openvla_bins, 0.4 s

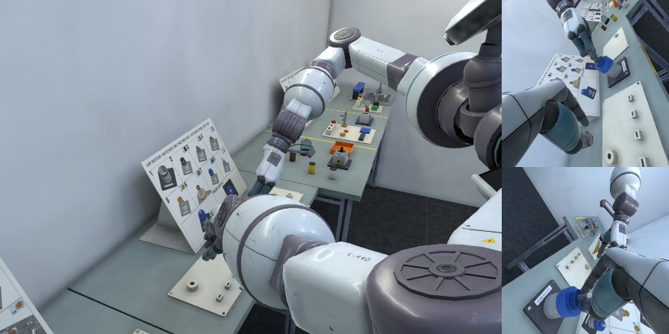R 9 104 1077, -45 81 37, -22 30 -93, 0, tips 19 44 153, 24 73 155, 9 56 78. L -103 198 890, -47 72 51, 2 59 -81, 4, tips 22 -40 153, 24 -76 155, 8 -54 93. Camera 684, 2 -90 -44

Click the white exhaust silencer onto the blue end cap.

128 128 128 128 128 128 5 127 122 128 127 135 129 128 128 128 128 128 128 128 128 128 9 128 128 128 128 128 128 128 128 128
